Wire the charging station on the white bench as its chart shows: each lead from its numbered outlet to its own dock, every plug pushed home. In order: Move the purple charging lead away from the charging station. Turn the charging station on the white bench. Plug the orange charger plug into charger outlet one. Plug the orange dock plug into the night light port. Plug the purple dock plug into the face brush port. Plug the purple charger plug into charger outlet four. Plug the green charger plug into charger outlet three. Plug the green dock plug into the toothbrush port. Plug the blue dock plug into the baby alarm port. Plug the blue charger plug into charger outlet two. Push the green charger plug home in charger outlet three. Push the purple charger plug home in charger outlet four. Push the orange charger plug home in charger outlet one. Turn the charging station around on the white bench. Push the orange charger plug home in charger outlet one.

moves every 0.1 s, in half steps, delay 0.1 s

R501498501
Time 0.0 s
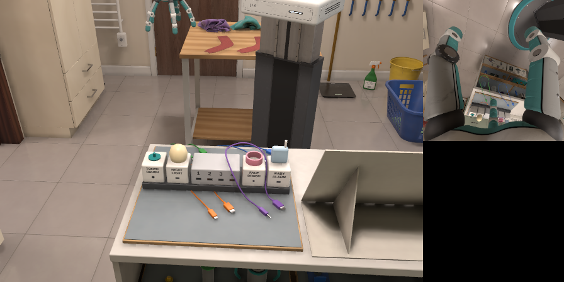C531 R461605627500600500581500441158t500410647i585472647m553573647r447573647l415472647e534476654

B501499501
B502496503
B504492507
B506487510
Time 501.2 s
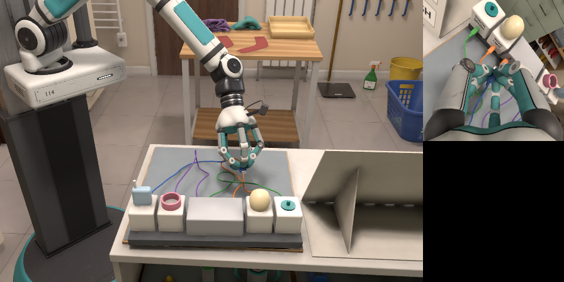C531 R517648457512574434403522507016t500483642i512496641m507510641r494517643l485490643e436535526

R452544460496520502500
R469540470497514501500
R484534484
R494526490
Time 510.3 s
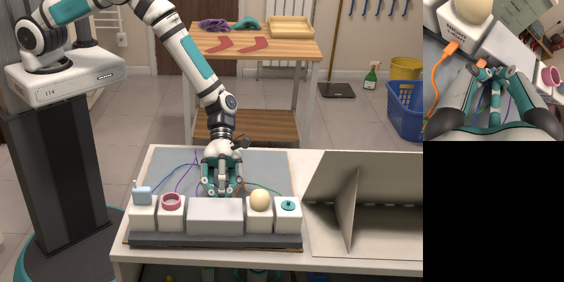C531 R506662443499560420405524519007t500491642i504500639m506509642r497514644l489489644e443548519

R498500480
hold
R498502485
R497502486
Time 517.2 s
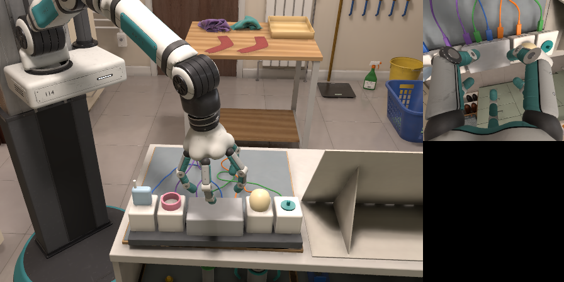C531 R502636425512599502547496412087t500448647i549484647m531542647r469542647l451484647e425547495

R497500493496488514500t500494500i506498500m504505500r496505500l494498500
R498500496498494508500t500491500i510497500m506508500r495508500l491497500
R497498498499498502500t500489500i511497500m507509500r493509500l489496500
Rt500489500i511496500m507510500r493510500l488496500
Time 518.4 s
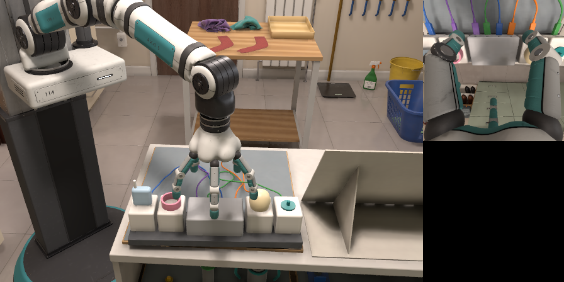C531 R502636423500600500557500418157t500414647i583473647m551570647r449570647l417473647e429554493

hold
R496498502t500500499i499500500m499499500r501499500l501500500
R498496503497498501500t500501500
R497494505495496504500t500502500i497501500m498498500r502497500l502501500
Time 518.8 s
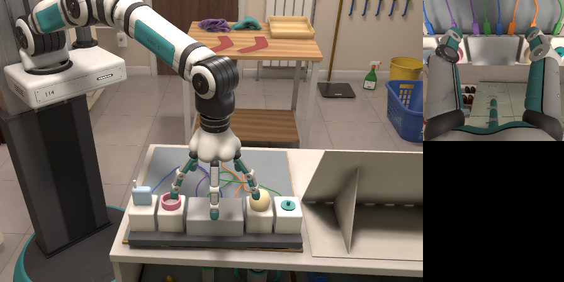C531 R502636423500600500557500418158t500411647i585472646m553573646r447573646l414472647e429554493

R497492510490494508500t500503501i498501501m499498501r501498501l502501501
R496492514487492511500t500510503i486504504m492488504r508488504l513504504
R496490519483488513500t500501500i498501500m499498500r501498500l502500500
R496490519482486515500t500502499i497501499m498497499r502497499l503501499
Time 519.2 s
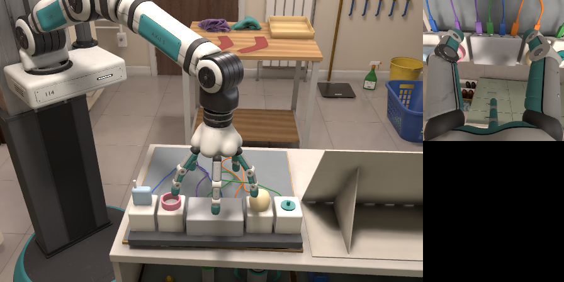C531 R502635425495600493560497420154t500415648i581474648m550569648r450569647l418474648e430551496

R496488519482486515500t500503498i498501498m499498498r502498498l502501498
R496490519482484515500t500508499i493502499m496494499r504494499l506502499
R496490519482484515500t500510499i491503499m494492499r506492499l509503499
R496494519480484514500t500510500i490503500m494492500r506492500l510503500
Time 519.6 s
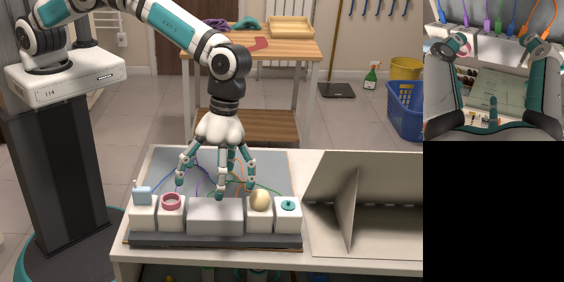C531 R501633428486597478569494428141t500420647i574476647m546563647r454563647l425476647e432546503

R496496519483482513500t500508500i491503500m494492500r503496500l510503500
R494498518483482513500t500506500i495501500m497496500r503496500l510503500
R494498518483482513500t500505500i496501500m497496500r503496500l509503500
R496498519483482513500t500506500i495502500m496496500r504494500l509503500
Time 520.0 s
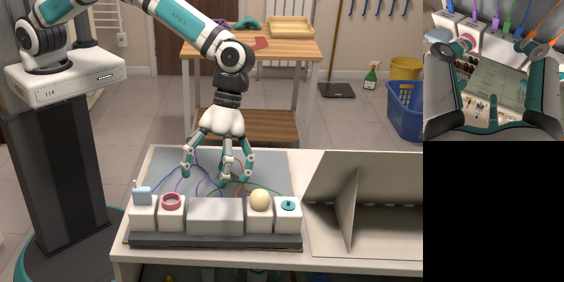C531 R500632431480591463579493439120t500431647i564479647m540554647r459556647l436479647e433542508

R493498519485480514500t500508500i492503500m495493500r505493500l504501500
R493500519485480514500t500508500i490504500m494492500r506492500l505502500
R494498518486480512500t500508500i489504500m493491500r507491500l504501500
R496498519486480512500t500507500i489504500m493491500r507491500l506502500
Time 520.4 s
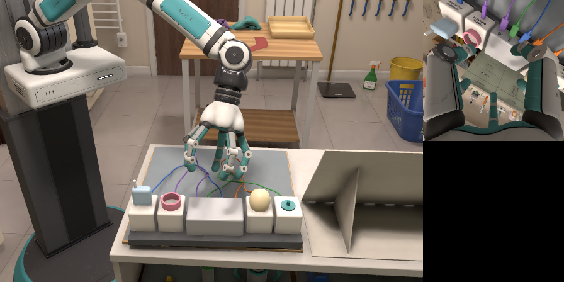C531 R500632435477583450588495452104t500440647i557482647m535548647r465548647l444482647e433538514

R494500518486478512500t500507500i490503500m493491500r507491500l508503500
R494500518487478511500t500508500i495501500m494492500r506492500l510503500
R493498519487478511500t500510500i495501500m497496500r503495500l511504500
R493500519487478511500t500511500i494502500m497495500r503495500l512504500
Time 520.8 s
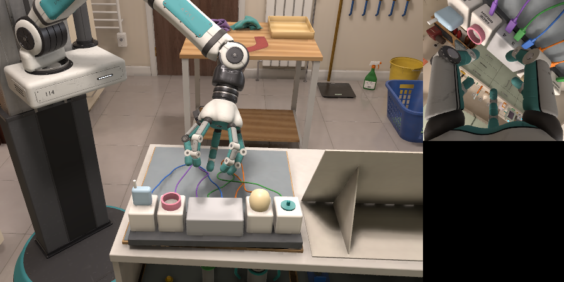C531 R499632438480575438595499467081t500448647i545485647m527538647r472538647l452484647e433535518

R496506519488478512500t500511500i491503500m497495500r503496500l511504500
R494514518490478513500t500511500i489504500m496494500r504494500l506502500
R496524519490476513500t500511500i489504500m495493500r505493500l506502500
R493532519492476514500t500505500i489504500m494492500r506492500l507502500
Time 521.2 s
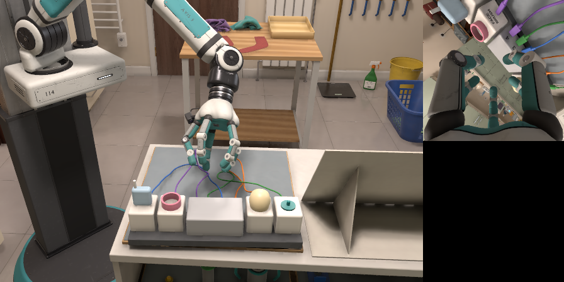C531 R499634442485568428599505484063t500462647i537488647m524532647r476533647l464489647e433532522

R491538518494476515500t500505500i494502500m493491500r507491500l509503500
R493542516494476515500t500506500i494502500m493490500r507490500
R493546516496476514500t500510500i494502500m493491500r507491500l506502500
R493546516497478512500t500511500i493502500m497495500r503495500l506502500
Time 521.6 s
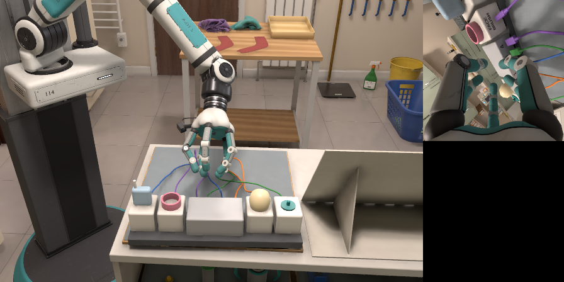C531 R498642446491562422599516501042t500470647i528491647m517523647r483523647l472491647e435534524

R493542512497482510500t500505500i494502500m496495500r503495500l506502500
R493542508499488506500t500505500i494502500m497496500r503496500l506502500
R494536499500494504500i494502499l507502499
R497528493499496502500t500507497i491503495m494492495r506493495l510503495
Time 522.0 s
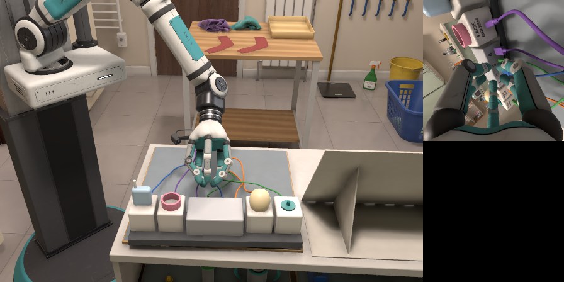C531 R498652448497560420596524514025t500479647i521493647m512517647r487517647l478493647e437537523

R497520493t500501499i498500499m499499499r501499499l502500499
R498510496t500500501l500500501
Rt500498502i502499502l498499502
hold
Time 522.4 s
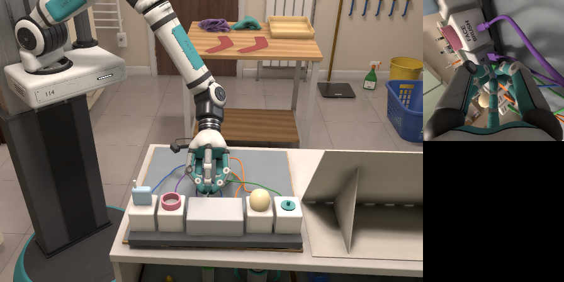C531 R498657447498560420596525516017t500483646i516495645m509513645r491513645l484495646e439540522

hold
hold
R497502501
R498506499
R497508498
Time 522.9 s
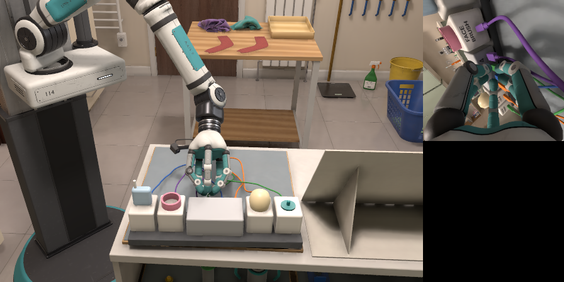C531 R498658447498560420596525516019t500482647i517494646m510514646r490514646l483494647e439541522

R498508496
R498510496
R498506496
R498502496
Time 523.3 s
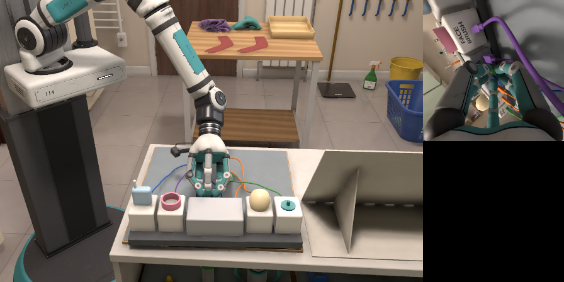C531 R498660446498560420596525516019t500482647i517494646m510514646r490514646l483494647e440542521

R498500496
R496500495
R496498495
R498496496
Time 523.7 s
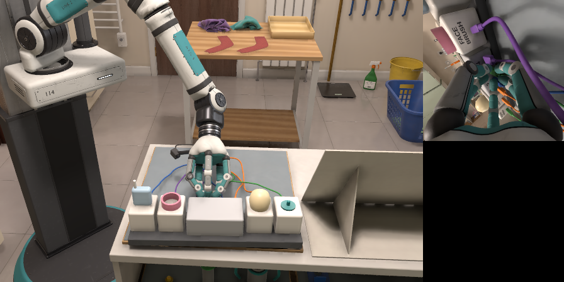C531 R498661446498560420596525516019t500482647i517494646m510514646r490514646l483494647e441543521

R499496495
R499498495
R499500495
hold
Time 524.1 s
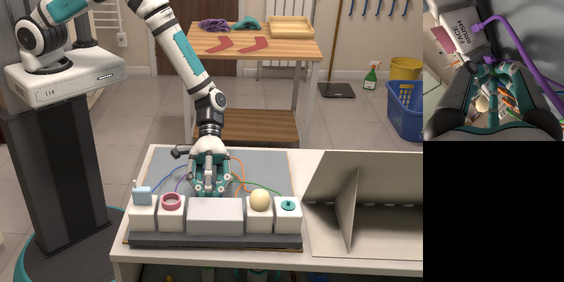C531 R498661445498560420596524516020t500482647i517494646m511515647r490514646l483494647e440543520

R498498492
Ri500500501
R498496492
R497496489m497499500
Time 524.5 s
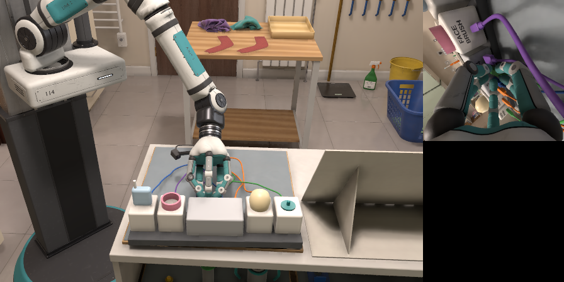C531 R498661445498560420596525516020t500482647i518495647m512515647r490514646l483494647e441543520

Ri498500500m496498500
Rm495498500
R496498500i497500499
Rm494497499
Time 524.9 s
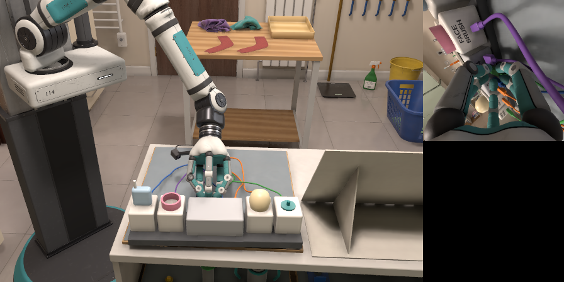C531 R498661445498561420596524516021t500482647i518495648m513515648r490514646l483494647e440543520

Ri497500499m495497498
Ri498500499
Rm495497497
Ri498500499
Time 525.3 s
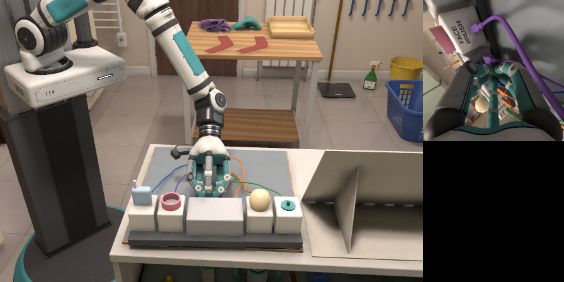C531 R498661445498560420596524516020t500482647i516495647m510515648r490514646l483494647e440543520

hold
Ri499500499
hold
R497496493i500500499m497498498
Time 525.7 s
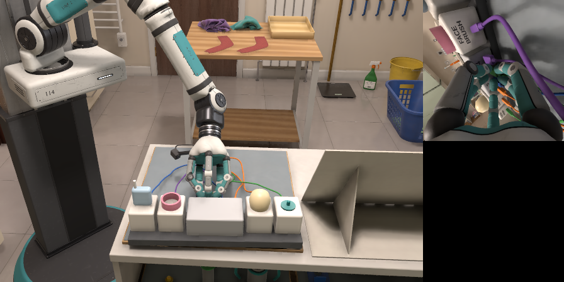C531 R498661445498560420596524516019t500482647i515494646m509514647r490514646l483494647e440543520

R496496491
Rm498498499
R497496493i500500501
R498496492
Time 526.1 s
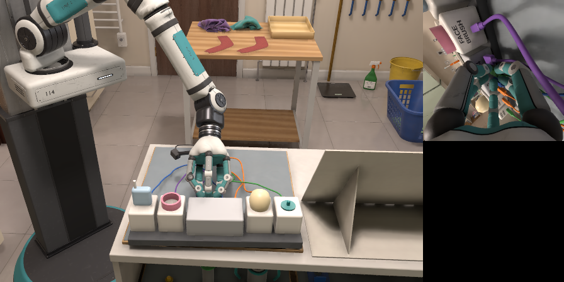C531 R498661445498560420596524516019t500482647i516494646m510514646r490514646l483494647e440543520

R496496491
Ri500501500m497497499
hold
R496498491
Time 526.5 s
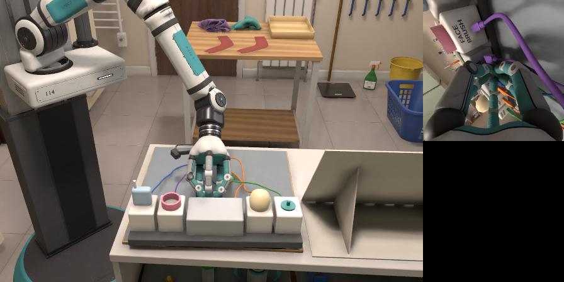C531 R498660445498560420596524516020t500482647i517495647m511515647r490514646l483494647e440543520

hold
Rm496496498
hold
R497498501500500500500
Ri498500500m495496498
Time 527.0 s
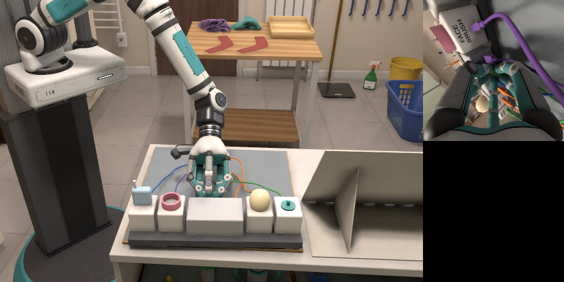C531 R498660445498561421596524516020t500482647i517495647m511515647r490514646l483494647e440543520

R498496499497502501500
R497494501
R497492505i499500499
R496484507
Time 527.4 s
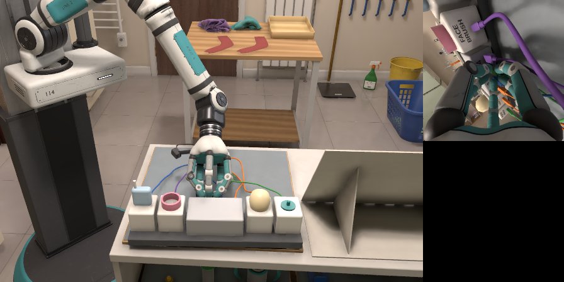C531 R498660445497560420596525515019t500482647i516495647m510515647r490514646l483494647e441543520

R494478506i500500499m497495497
R485478505i501500500
R472484504m501499499
R465494500m503502502
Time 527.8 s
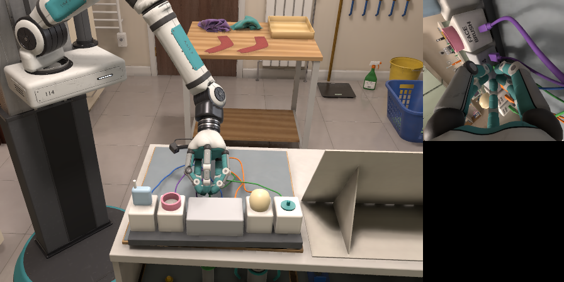C531 R496656446497560420596525515016t500482647i516495646m507511645r490514646l483494647e439540522

R463504499m503503502
R475506499
R488502500
Rm501501500
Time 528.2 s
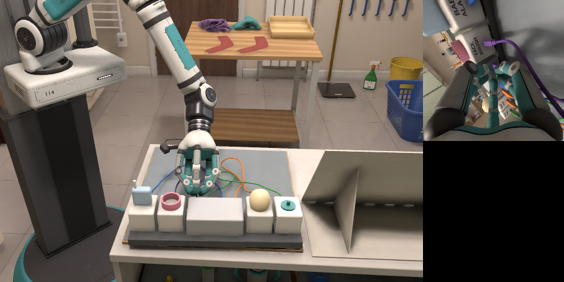C531 R491657446497560420596525515018t500482647i516495646m510513646r490514646l483494647e437537521

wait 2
R498502503
R498508508
R497512505501498498500
R497510501
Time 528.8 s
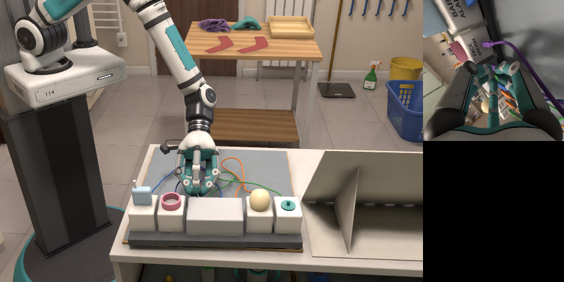C531 R491658447497560420596525515019t500482647i516495646m510514646r490514646l483494647e437538521

R497504493500500500500
R498500492
R498498492
R498498492
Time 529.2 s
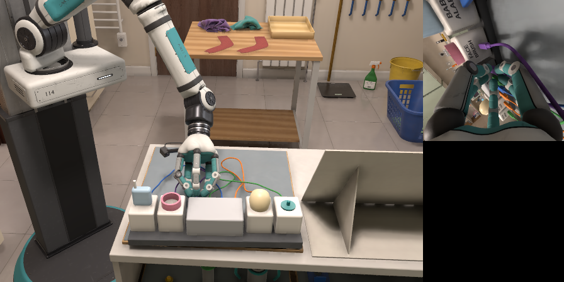C531 R491660446498560420596525516019t500482647i516495646m510514646r490514646l483494647e438539521

R498498492
R498496492
R496496491
R497496489m498499500
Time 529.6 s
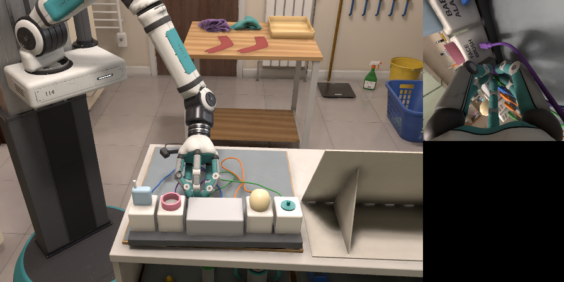C531 R491660445498560420596525516020t500482647i517495646m512515647r490514646l483494647e438539520

Ri498499500m497499499
Rm496498499
Ri496499500m495498499
Rm494498499
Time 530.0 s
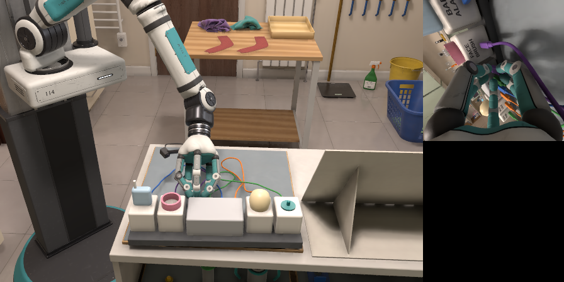C531 R491660445498561421596525516021t500482647i519495647m513515648r490514646l483494647e437539520

Ri495498499m493497498
hold
Ri495498498m493497497
R497498498i495498498m493497497
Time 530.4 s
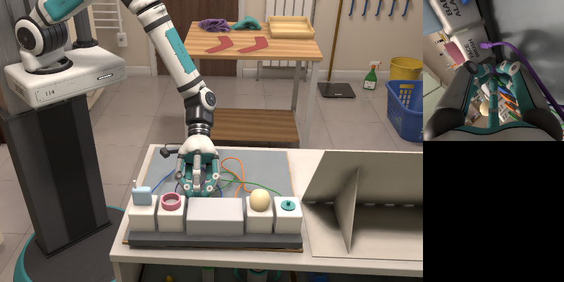C531 R491660445498561421596525516021t500482647i518495648m513515648r490514646l483494647e437539520

R497498505m493497497
R497496510i496499499m494497497
R497490512i499501500
R501482514i502501501m499498499
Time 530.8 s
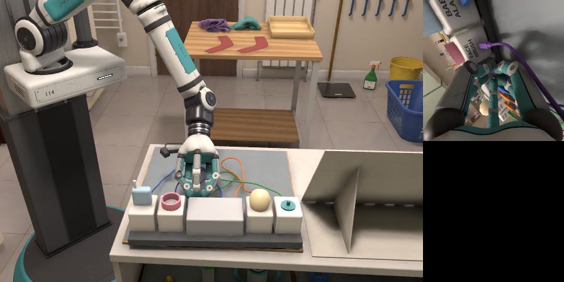C531 R491660446498560420596525516018t500482647i514493646m507514646r490514646l483494647e438539520

R509476512m503501502
R529478506m505502502
R551484500
R565494497
